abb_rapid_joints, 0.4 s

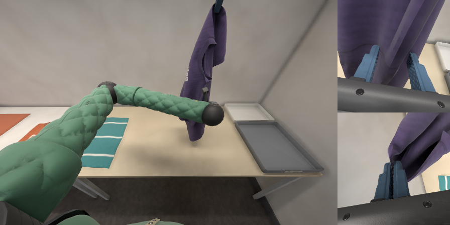R joints 117 36 -77 105 -97 99 -23, 750 -96 841, 60 0 -80, -80 0 -60, 3. L joints 81 18 -91 125 14 -109 96, 684 -103 448, 92 4 -39, 5 -100 0, 45. Torso joints 855. Base. Camera 150 9 822, 75 10 -66, 13 -99 0
T_ROB_R: MoveAbsJ [116.8,36.4,-76.5,105.2,-96.6,98.9,-23.0], vmax, fine, tool0;
T_ROB_R: g_MoveTo 2.7;
T_ROB_L: MoveAbsJ [81.2,18.4,-90.9,125.3,13.9,-108.8,95.9], vmax, fine, tool0;
T_ROB_L: g_MoveTo 44.6;
Set_torso [855.2];
Set_base [0.0,0.0,0.0];

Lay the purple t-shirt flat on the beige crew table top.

T_ROB_R: g_MoveTo 0.3;
T_ROB_L: MoveAbsJ [81.2,18.3,-90.9,125.3,14.0,-108.9,95.8], vmax, fine, tool0;
T_ROB_L: g_MoveTo 0.0;
